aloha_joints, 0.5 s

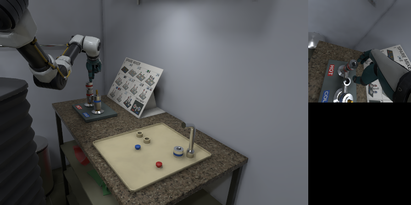R joints 40 -6 75 6 -79 -14, 635 -142 192, 0 4 -100, 95 30 1, 49, tips 15 15 124, 23 79 125, 6 79 125, -10 40 66, -21 39 60. Torso joints 460. Base. Camera -497 -602 512, 93 8 -36, 11 -99 5
[0.696, -0.108, 1.305, 0.106, -1.375, -0.239, 0.51, 0.015, 0.015, 0.124, 0.023, 0.079, 0.125, 0.006, 0.079, 0.125, -0.010, 0.040, 0.066, -0.021, 0.039, 0.060, 0.460, 0.000, 0.000, 0.000]

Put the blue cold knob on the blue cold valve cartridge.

[0.440, -0.046, 1.671, -0.143, -1.383, 0.229, 0.52, 0.015, 0.014, 0.124, 0.023, 0.079, 0.125, 0.006, 0.079, 0.125, -0.010, 0.040, 0.066, -0.021, 0.039, 0.059, 0.460, 0.000, 0.000, 0.000]
